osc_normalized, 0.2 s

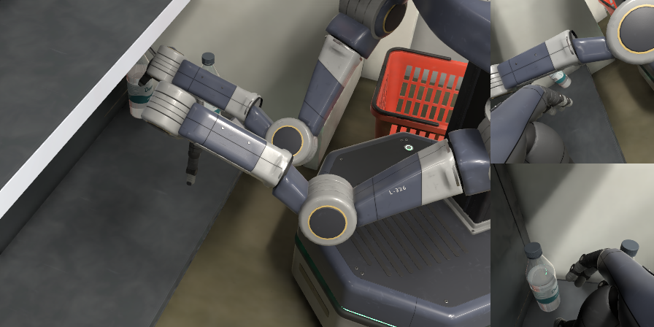R 428 -547 213, 35 -50 -79, -82 -58 1, 51, tips 15 14 124, 24 79 125, 6 80 125, -10 40 66, -22 39 59. L 456 -147 315, 0 0 -100, 59 80 0, 96, tips 15 12 123, 21 -104 125, 4 -106 125, -12 -107 121, -28 -104 102. Camera 776 730 1224, -30 -64 -70, -92 39 4

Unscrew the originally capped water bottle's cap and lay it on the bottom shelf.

[0.107, -0.013, -0.174, -0.170, -0.111, -0.013, -0.06, 0.000, 0.000, 0.000, 0.000, 0.000, 0.000, 0.000, 0.000, 0.000, 0.000, 0.000, 0.000, 0.000, 0.000, 0.000, 0.000, 0.000, 0.000, 0.000, 0.000, 0.000, -1.00, 0.000, 0.000, 0.000, 0.000, 0.000, 0.000, 0.000, 0.000, 0.000, 0.000, 0.000, 0.000, 0.000, 0.000, 0.000]
